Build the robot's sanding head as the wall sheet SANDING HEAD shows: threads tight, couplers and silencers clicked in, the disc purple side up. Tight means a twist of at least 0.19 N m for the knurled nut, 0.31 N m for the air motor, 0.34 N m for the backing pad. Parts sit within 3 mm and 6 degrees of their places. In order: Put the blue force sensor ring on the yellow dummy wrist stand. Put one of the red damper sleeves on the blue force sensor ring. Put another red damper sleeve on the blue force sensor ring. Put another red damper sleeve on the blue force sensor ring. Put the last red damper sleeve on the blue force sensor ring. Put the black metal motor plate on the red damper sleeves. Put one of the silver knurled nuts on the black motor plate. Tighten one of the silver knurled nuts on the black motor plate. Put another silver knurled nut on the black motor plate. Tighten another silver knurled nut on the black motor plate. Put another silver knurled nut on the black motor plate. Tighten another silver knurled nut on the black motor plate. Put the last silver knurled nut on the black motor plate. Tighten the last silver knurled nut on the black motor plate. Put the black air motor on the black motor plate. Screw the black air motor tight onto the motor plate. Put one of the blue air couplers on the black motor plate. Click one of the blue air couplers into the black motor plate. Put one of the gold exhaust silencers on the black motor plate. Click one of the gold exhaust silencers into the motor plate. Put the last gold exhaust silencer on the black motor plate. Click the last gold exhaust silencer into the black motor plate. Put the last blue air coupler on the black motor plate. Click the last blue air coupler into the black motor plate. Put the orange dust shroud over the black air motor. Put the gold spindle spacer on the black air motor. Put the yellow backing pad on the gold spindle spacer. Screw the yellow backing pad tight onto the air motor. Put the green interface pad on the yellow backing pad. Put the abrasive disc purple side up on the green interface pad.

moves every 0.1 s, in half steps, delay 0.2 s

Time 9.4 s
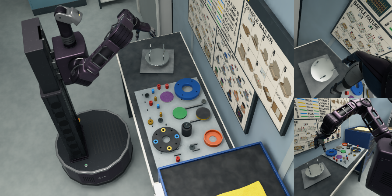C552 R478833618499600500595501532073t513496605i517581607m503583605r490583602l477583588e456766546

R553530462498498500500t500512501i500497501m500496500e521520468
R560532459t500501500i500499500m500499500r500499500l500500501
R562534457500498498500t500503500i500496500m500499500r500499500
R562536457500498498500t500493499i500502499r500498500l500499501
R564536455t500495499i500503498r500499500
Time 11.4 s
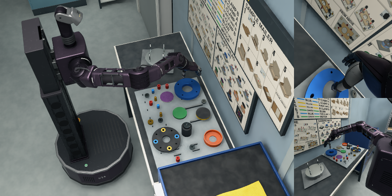C552 R539868573499600500592501540063t513502605i517578605m503577605r490578602l477579590e473805517

R519510488t500499500i500499500m500501500
R511506493m500501500
Ri500501500
R500498500
hold
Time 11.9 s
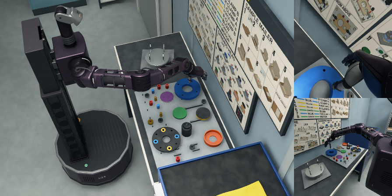C552 R544870570500600500591500541061t513503605i517577605m503577605r490577602l477579590e474808517

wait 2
R496504502
R496512504t500499500r500499500l500499500
R496526504t500504500i500498500m500498500
R498536504t500499500i500501500m500499500
R498542504t500505500i500497500m500498500
R498540506t500499500i501500500m500501500l501498501
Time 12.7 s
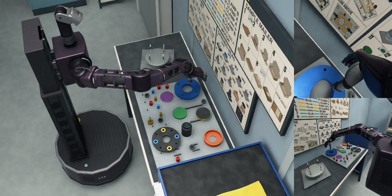C552 R544874570500600500591500541059t513504605i517576605m504576605r490577602l477578590e474810518

R498534506m500501500
R498526504i500501500
R496518502l500501500
R496512502
hold
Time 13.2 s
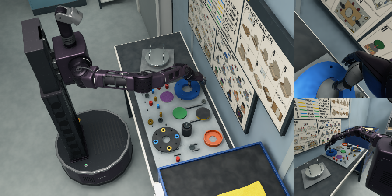C552 R544883571500600500591500541060t512503605i518576605m504576605r490577602l477576591e475815520

hold
hold
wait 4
Rt500510500i500489500m500488500r500488500l500488501
hold
Rt500509500i500489500m500488500r500488500l500489500
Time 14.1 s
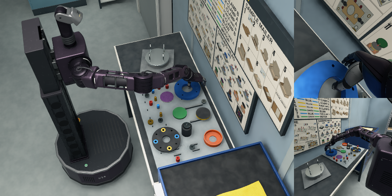C552 R544884571500600500591500541055t513505605i518573606m504573605r490574602l477574592e475815520

Rt500508500m500495500r500495500l500497500
Rt500502500i500499500m500500499r500496500l500498500
Rt500504499i500496499m500498499r500496500l500496500
Rt502519495i500488497m500493498
Rt503532489i499481495m500489497r500495499
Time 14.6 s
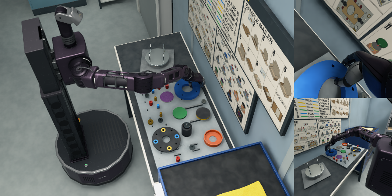C552 R544884571500600500591500541039t512514605i518565606m503565605r490562602l477562592e475815520

Rt503535487i499480495m500489497r500494499
R498496502t503535487i499478494m500487497l500498500
Rt503533488i500479495
Rt503529491i500482496m501489498l500498500
Rt502524493i500485497m501491498r500496499
hold
R498494502t503535487i499479494m500488496r501494498
R498488502t503537486
R498480502t504539484i499476493m501485496l500497500
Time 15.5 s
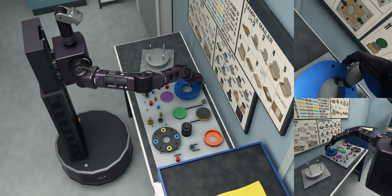C552 R544884571500600500591500541035t513515605i518563605m503563605r489560602l477558592e475815520

R496472502r500495499
R496468502
R496466500t502539485i500478494m500488497r500497499
R498466500498500502500t501536487i500480495m500489497e498480502
R498472502t500533489i500482495r500498500
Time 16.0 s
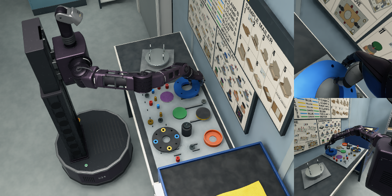C552 R544879571500600500591499541035t514514605i518561605m503561605r489559602l477555592e475812519

R496482502t500530491i499483496m501490498
R496488502t499528492i499485496m501491498
Rt499526493i499486497
R498494502500500502500t499525494i499487497m500492498
Rt500524494
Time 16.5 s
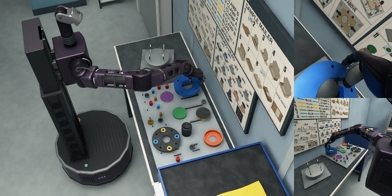C552 R544875571500600500591500541036t513513605i518561606m504562606r489559602l477555592e474810519

R496494502t501525494
Rt502531491i500485496m500491497r501497499
R496494500t503537487i500481495m500489497r501496499
Rt503539485i499480494m501488496
hold
Rt503538486
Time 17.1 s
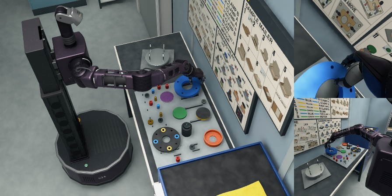C552 R544875571500600500591500541035t512513605i518561605m503561606r490559602l477555592e474810519

hold
Rt502535488i500481495m500489497
Rt501532490i500483496m500490497r500497499
Rt501530491i500484496
Rt501528492i500485496m501491497
Rt501527493i500486497m501491498r500498499
Rt500526493
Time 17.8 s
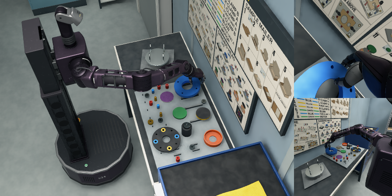C552 R544875571500600500591500541036t512513605i518561606m503562606r489559602l477555592e474810519

Ri499487497m500492498
Rr501499500
Rt502531491i499484496m500490497r501498500
Rt502535488i499482495m500489496
Rt503536488i499481495r500497499
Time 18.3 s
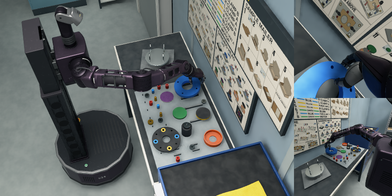C552 R544875571500600500591500541036t512513605i518561606m503562606r490560602l477555592e474810519

Rm501488497
Rr500497499
hold
Rt502535488
R496492502498502502500t502533489i499482495m500489496
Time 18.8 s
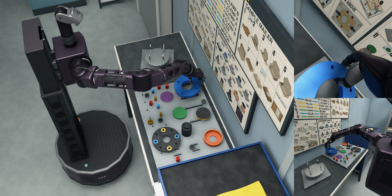C552 R544875571500600500591500541036t512513605i518561606m504562606r490559602l477555592e474810519

R494486503t502532490i499483496r500498500
R489474507498504504500m500489497
R487460511498506504500t502534489i500482495
R485446515498510506500r501497499
R483438517498512506500
R478438520497512508500
